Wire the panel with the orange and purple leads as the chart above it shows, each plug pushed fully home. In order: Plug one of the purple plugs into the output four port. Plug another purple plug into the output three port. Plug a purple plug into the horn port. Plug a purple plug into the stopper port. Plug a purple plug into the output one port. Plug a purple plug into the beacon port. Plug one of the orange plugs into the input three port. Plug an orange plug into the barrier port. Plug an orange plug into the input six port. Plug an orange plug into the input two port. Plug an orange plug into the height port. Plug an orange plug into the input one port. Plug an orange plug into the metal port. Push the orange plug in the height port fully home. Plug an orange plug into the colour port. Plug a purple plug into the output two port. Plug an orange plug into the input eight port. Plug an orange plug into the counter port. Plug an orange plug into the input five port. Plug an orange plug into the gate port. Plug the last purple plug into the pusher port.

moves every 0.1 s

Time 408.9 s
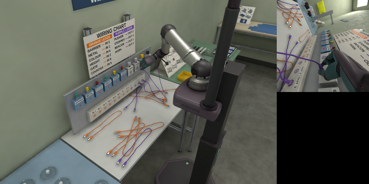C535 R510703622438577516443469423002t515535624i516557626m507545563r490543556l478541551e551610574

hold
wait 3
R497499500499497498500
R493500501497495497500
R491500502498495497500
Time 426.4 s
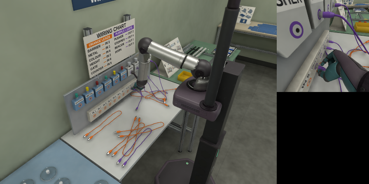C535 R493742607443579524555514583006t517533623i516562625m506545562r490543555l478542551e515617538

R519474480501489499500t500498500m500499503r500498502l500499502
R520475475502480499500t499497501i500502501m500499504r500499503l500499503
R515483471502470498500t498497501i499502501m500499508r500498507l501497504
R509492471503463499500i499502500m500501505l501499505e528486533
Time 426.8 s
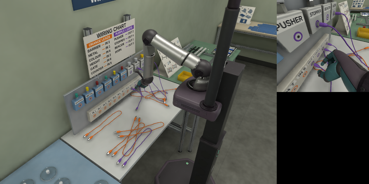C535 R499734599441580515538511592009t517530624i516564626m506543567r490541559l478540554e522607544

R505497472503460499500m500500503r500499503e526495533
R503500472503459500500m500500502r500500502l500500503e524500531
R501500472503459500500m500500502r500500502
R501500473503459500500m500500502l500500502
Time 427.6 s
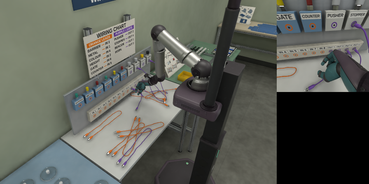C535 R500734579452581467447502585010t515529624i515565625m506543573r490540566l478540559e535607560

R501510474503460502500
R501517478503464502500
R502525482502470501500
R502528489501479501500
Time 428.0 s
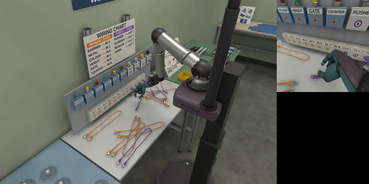C535 R501739570468582452416499555010t515529624i515565625m506543574r490540566l478540559e535614564

R502527494501488501500
R502521498501494501500
hold
R501504500500499500500
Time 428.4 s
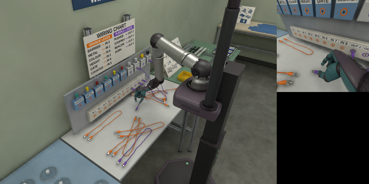C535 R502747568473582450411498545010t515529624i515565625m506543574r490540566l478540559e534622566

hold
hold
hold
R499509496500502500500
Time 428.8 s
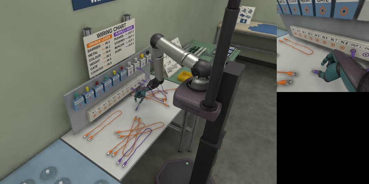C535 R502747569473582449411498545010t515529624i515565625m506543574r490540566l478540559e534622566

R497518492500504500500e494517499
R495529489500506500500
R494533490500506500500
R496533493
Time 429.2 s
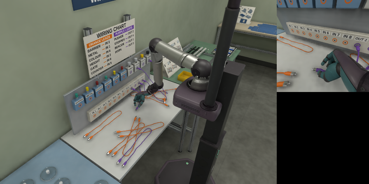C535 R499757565470582451413498550010t515529624i515565625m506543574r490540566l478540559e532629566

R499527496500503500500
R501517498
R501508499t498499500
Rt496499500
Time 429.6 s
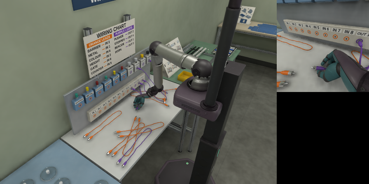C535 R499760565468581451414498551009t519529624i516564625m506543574r490540566l478540559e532635566

Rt496502500i499499500
Rt497507499i500495499m500500498r500500498l501500498
R502507498t498511497i501491497m500500497r500500497
Rt498517495i502485495m500500497l501500497
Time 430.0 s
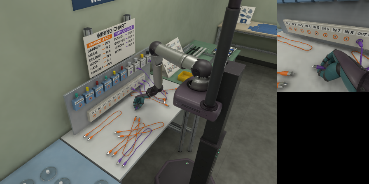C535 R499761566468581451414497552003t519534623i517561624m506543572r490540564l479540557e532635566

Rt499521492i503479492m500500497r500500497
Rm500500497r500500497l500500498
Rm500500497l500500498
Rm500500497r500500497l500500498
Rm500500497l500501498
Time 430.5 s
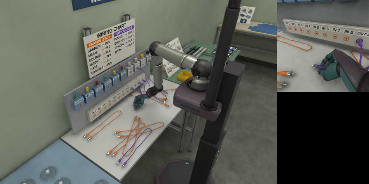C535 R499761566468581452414497552000t520536623i518560624m506544567r491540560l479540554e532636566

hold
Rm500500497r499501498l500501498
Rt498514495i501485495
Rt499505498i500494498m500501500r500500499l501500500
R503504497t500499500i500501500m500500502r501499501l500499501
hold
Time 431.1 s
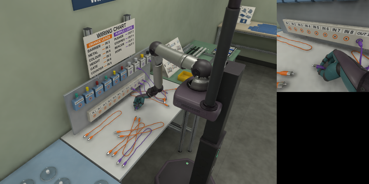C535 R499761566468581452414497552002t520535623i518560624m506544565r490540558l479541553e532636566

Rr500500501l500500501
hold
Rt494496502i497507502m500500508r499500507l501499506
Rt494500501i497503501m500500507
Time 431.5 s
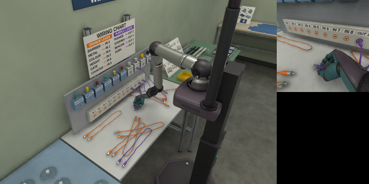C535 R499761566468581452414497552003t520535623i518561624m507543570r490540562l479539556e532636566

Rt495504499i498499500m500500502r500501502l500500502
Rt496502499i499499500m500500497r500500497l500500497
Rr500500497l500500497
Rt497505499i500495499m500500497r500500497l500500498
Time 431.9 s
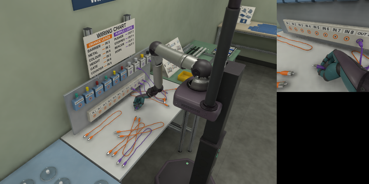C535 R499761565468581451414497552003t519535623i517561624m507543569r490540562l479539556e532635566

Rt498514495i501488496m500500497l500501498
Rt499521492i502481493m500500497r500501498
Rm500500497r500501497l501501498
Rl500501498
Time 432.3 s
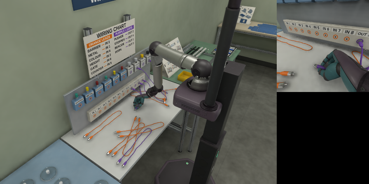C535 R498761565468581451414497551000t519537623i516560623m507543565r490541559l479541553e532635566

Rm500501498r500501498
Rm500501498r500501498l500501498
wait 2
Rt500511496i502490497
Rt500501500i500499500m500500501r500500501l500500501
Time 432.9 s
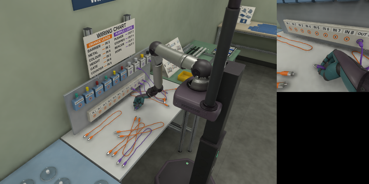C535 R499761565468581452414497551001t519537623i516560623m507544563r490542556l478542551e532635566

Rt500498500i500502500
hold
R503501498
R504493498
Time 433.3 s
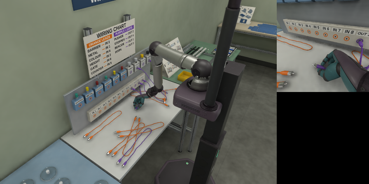C535 R499761565469582451414498552004t520535623i516562623m507544564r490542557l478542552e532635566

R504483498t495495501i498507502m500499508r500498507l501497506
R504471499t496500500i499502501m500499509r500498508l501497507
R503467500t496494501i499502501m499500508r500499507
R503471500t499495501l500500503
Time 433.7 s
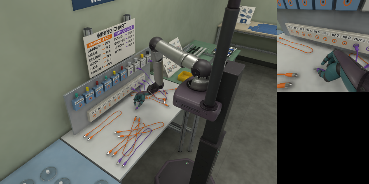C535 R500752565469582452414498552009t515531624i515566625m506543573r491540565l479539559e533628566

R501480500i500500501
R500489500m500500501
hold
hold
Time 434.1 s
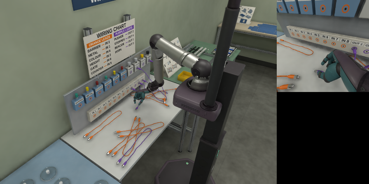C535 R500748565469582451414498552012t515528624i515566626m506543574r491540566l479539560e533623565

hold
R499507498
R498515497500499500500
R497524496
R498527497499499501500
